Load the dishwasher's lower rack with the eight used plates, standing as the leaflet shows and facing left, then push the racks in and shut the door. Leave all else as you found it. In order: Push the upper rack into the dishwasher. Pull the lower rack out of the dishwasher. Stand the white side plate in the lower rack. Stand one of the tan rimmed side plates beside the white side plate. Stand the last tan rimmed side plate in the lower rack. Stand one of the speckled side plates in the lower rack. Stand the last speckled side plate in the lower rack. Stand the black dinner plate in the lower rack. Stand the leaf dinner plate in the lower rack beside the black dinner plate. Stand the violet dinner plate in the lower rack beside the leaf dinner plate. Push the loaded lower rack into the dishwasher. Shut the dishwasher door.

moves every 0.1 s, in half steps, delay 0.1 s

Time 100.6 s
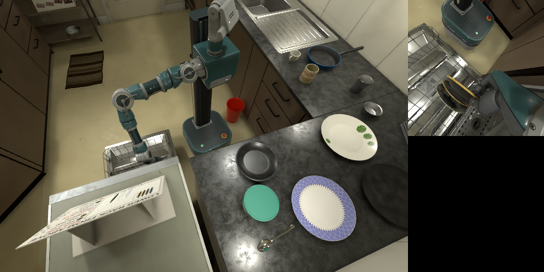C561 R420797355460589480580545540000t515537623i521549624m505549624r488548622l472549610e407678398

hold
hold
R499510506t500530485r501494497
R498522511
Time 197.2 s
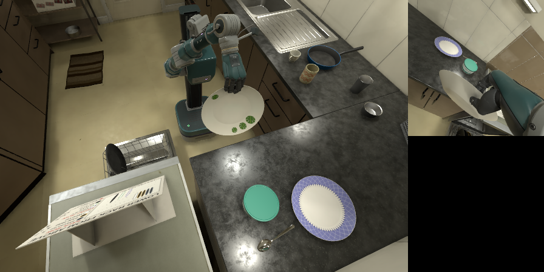C561 R534641381503599491529490405000t517538622i521550625m507549624r488547621l473549609e477652444

R489502504502496502500
R476506502505494503500
R466510502505490503500
R449522501507486505500t499529486m498490494
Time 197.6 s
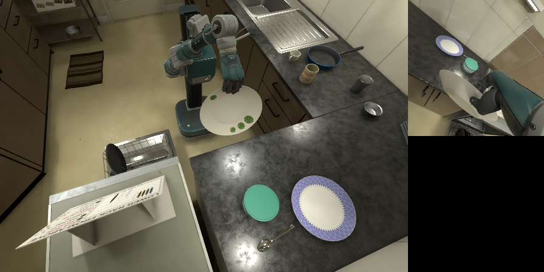C561 R531642381502600492531492405000t517538622i521550625m507549624r488547621l473549609e474652443

R435534500511482506500
R417548501514476508500
R405562504514472508500m497489493e379542454
R397574505512470508500e375552461
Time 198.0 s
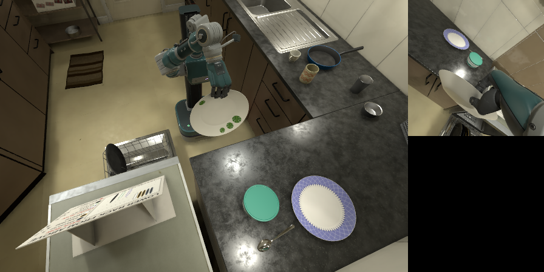C561 R518649381499600500543500410000t517538623i521550625m508549624r488547621l473549609e456657434

R400580509512470508500e380562468
R404586510510470508500t500530485m499490494l501500500e390570476
R404588510508470509500e393572485
R402590508507470507500e398576497
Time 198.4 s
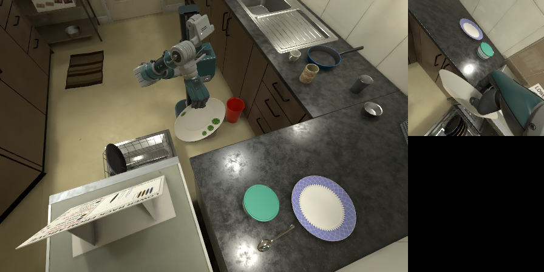C561 R496667382492600506562510422000t516538623i521550625m505548624r488547621l473549609e430669427

R398588509507470507500e402574508
R400590509505470507500
R402588510505470507500
R402586510505470507500
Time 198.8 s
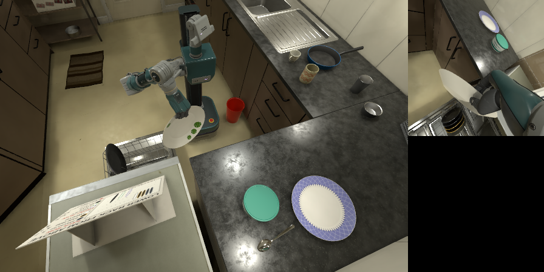C561 R474686383486599508577516438000t516538623i521550625m506548624r488547621l474549609e408685428

R400582509503472506500
R398582509503472506500
R394580510503470506500e435550553
R394578510501470508500
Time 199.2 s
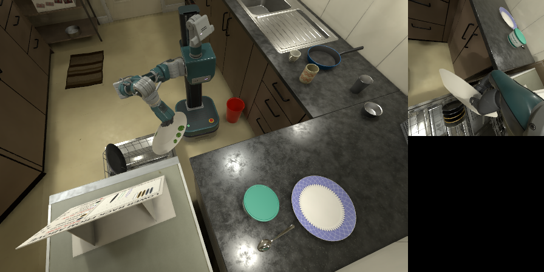C561 R452705384480598507587521456000t516538623i521549625m506548624r488547621l474549609e392699435

R394576510501470508500
R392576512501470508500t500529486m499489493l499500500
R388574513501470508500
R389572515501470508500
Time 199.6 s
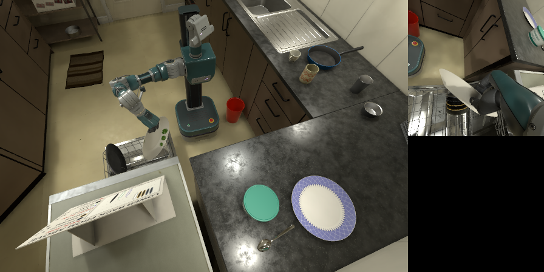C561 R428722386474597503594526476000t516538623i521549625m506548624r488547621l474549609e381708447

R393570514501470508500m501492494
R394564510500470508500
R394560508500470508500
R394560508500470508500m498489493r500498499l500499500
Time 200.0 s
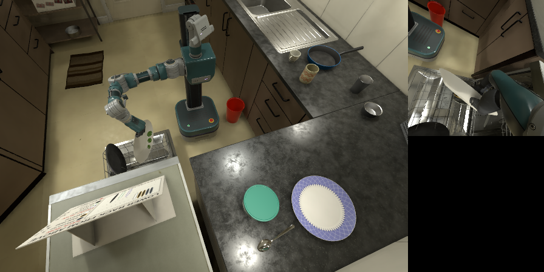C561 R405738387469595497595531497000t516537623i521549624m507549623r488547622l473549609e374713457

R392560510500472508500
R394560512498472511500
R396562511498472511500
R398564507498472509500
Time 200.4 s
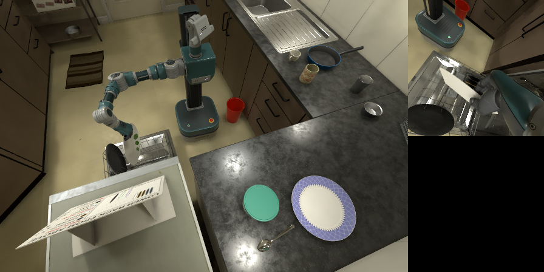C561 R381751389465593490592536517000t516537623i521549624m506548623r487548622l473549609e372715464

R401564504500474508500
R415562504500476508500
R434558504500480508500
R454552505500486508500t501531485i497475484m499490494r501497499l500499500
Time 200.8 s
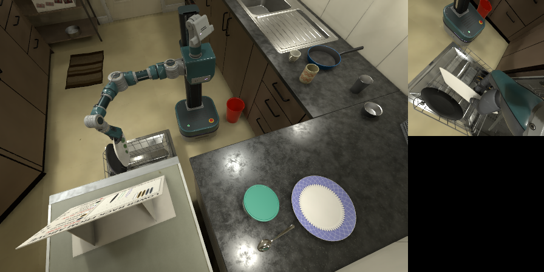C561 R360765389463591483585541533000t516537623i521548624m506548623r487548622l473549609e371716465

R472544503501490506500
R486532503
R496520503
R501506504500498500500m500491495
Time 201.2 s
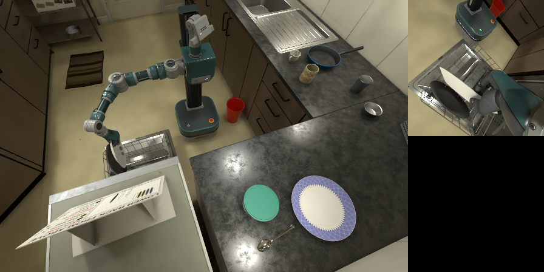C561 R353775389461590481580544540000t516537623i521548624m505548623r488547622l473548609e372717464

hold
Rt502531485m500493496l501499499
Rm502496498l500499500
hold
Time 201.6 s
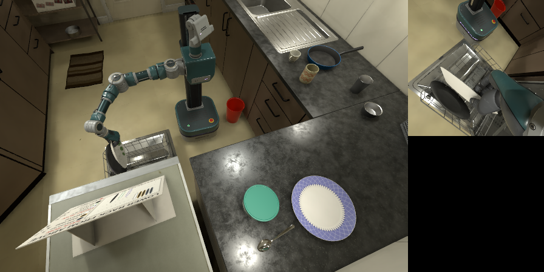C561 R353777389461590480580544541000t516536623i521548624m503548623r488547622l473548609e372718464

hold
R502496500m501493496
R504496499
hold
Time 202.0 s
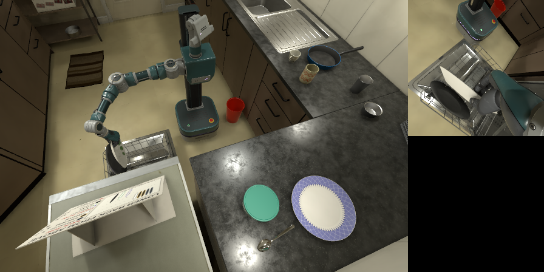C561 R353777389461590480580544541000t516537623i521548624m505548623r488547622l473547609e372718463

Rm500492495l501500499
hold
hold
R492504500500502502500m502496497
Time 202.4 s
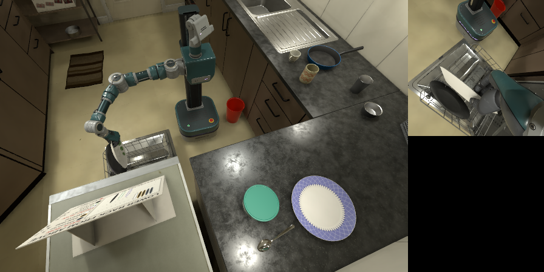C561 R353777389461590480580544541000t516536623i521548624m503548623r488547622l474547609e372718463

R484514499
R481522497500502500500
R483524497m501493496
R490532500
